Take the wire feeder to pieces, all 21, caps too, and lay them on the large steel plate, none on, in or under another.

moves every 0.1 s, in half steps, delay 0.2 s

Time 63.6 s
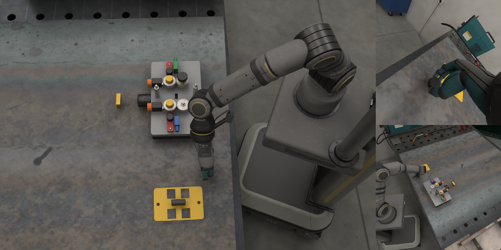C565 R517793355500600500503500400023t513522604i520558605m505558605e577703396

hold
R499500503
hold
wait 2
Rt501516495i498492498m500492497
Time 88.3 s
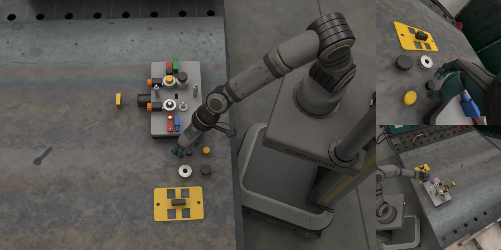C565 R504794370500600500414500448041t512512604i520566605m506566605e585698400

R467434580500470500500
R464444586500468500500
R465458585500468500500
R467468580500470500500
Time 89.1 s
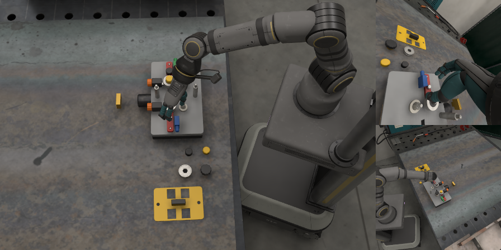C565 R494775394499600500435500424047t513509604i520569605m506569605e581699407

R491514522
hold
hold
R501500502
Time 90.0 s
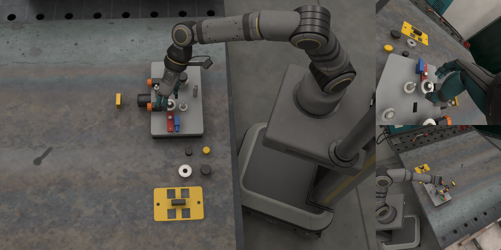C565 R491777402499600500443500418047t513509604i520569605m506569605e575702408

R501536502
R501530502
R501522502
hold
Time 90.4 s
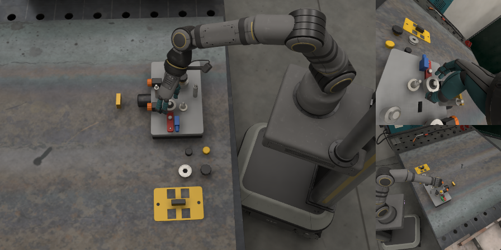C565 R491783402500600500443500418047t513509604i520569605m506569605e572703407

hold
R501500502
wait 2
Rt500506500i500495500m500495500
hold
Ri500495500m500495500
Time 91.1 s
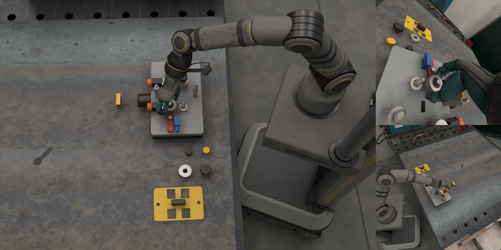C565 R491785402500600500443500418046t513510604i520569605m506569605e571704407

Rt500504500i500495500m500495500
Rt500504500i500495500m500495500
Ri500498500m500497500
Rt500505500i499498500m500498499
Rt501513498i499495499m500495498
Rt501519496i499491498m499491497
hold
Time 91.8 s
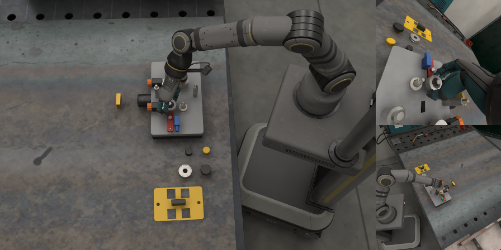C565 R491785402500600500443500418034t513515604i520562605m506562606e571704407

R500494500t501519495i499489498m500489497
R499482503
R499470503m500490497
R501462502
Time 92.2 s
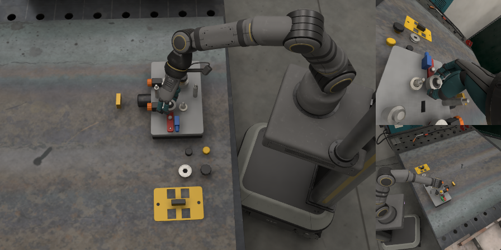C565 R491785402500600500443500418032t513517604i520561605m505562605e571704407

R500458496
R498454486500502500500
R494464461500508500500
R492484428500516500500
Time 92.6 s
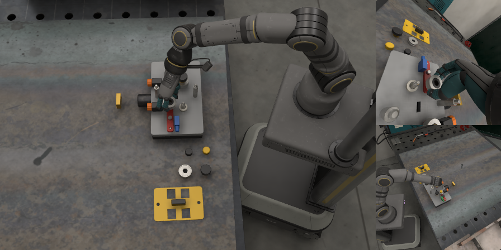C565 R491779402500600500443500418031t513517604i520561605m505561605e574702408

R488508401500520500500
R488524386500522500500
R486536383500524500500e499512452
R487542384498524501500e494518445
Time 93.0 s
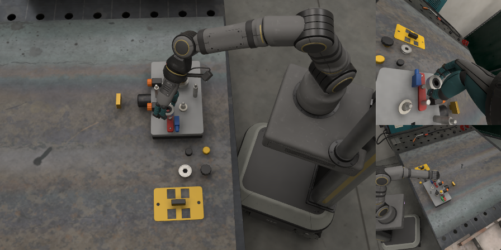C565 R490776390500600500436500423031t513517604i520561605m505561605e577701405

R487546393499522503500
R490548405499520503500
R492548419501516502500
R492548433500514500500
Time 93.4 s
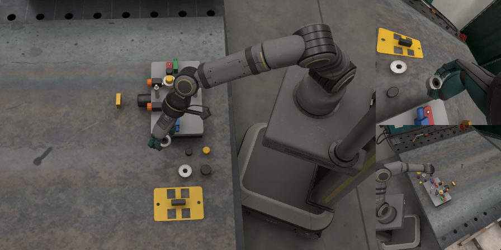C565 R487783369501600500426500433031t513517604i520561605m505561605e575704396

R495546452500510500500
R496544473
R499538489
R499530498
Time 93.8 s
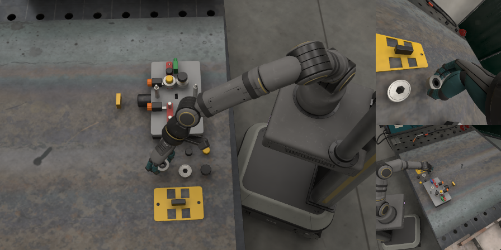C565 R486792356501600500420501440031t513517604i520561605m505561605e573709388

R501518502
R501508502
hold
hold
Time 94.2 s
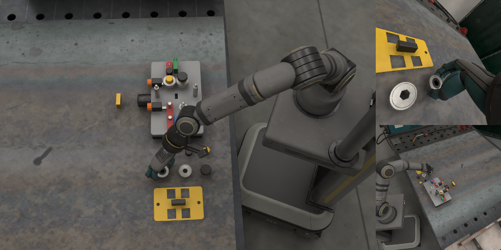C565 R485798354500600500419500441031t513517604i520561605m505561605e571711387

R499502503t501514497i499492498m500493498
Rt500505499i500497499m500497499
Rt500499500i500501500m500501500
R501500502t500499500i500502500
R501498502t500499500i500502500m500502500
R501494502t500498500i500503500m500503500
R501482502t500495500i500505500m500506500
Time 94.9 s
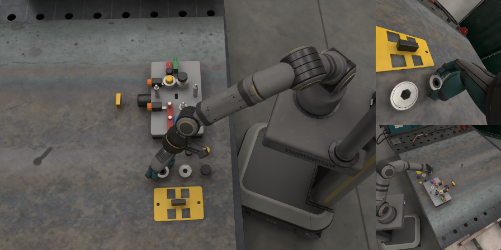C565 R485799354500600500419500441035t513515604i521563605m505563605e570712387

R500468504500502500500t500494500i499505500
R505452515500508500500t500496500
R509438529500514500500
R516432552498526501500i500501500
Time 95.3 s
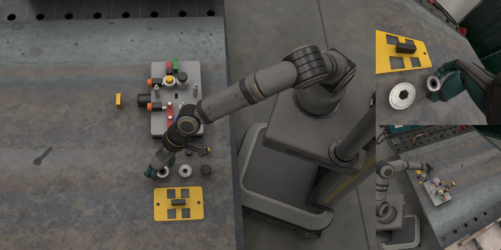C565 R485795354500600500419500441045t513510604i520568605m505568605e571711387

R521434567500534500500e557464513
R525442576500540500500e561466511
R525448579500540500500e558470510
R525454581500540500500
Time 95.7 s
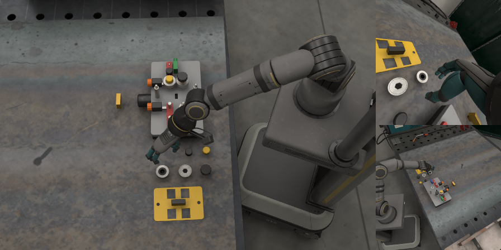C565 R488784364500600500410500456047t513509604i520569605m505569605e580705389

R525460579500540500500
R523470576501538497500
R519478568501536497500
R516494557502530499500
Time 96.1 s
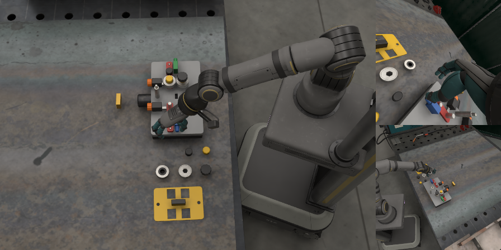C565 R493776378499600499402499480047t513509604i520569605m505569605e590699392

R514504542502522499500
R508508525502512499500
hold
R500502504
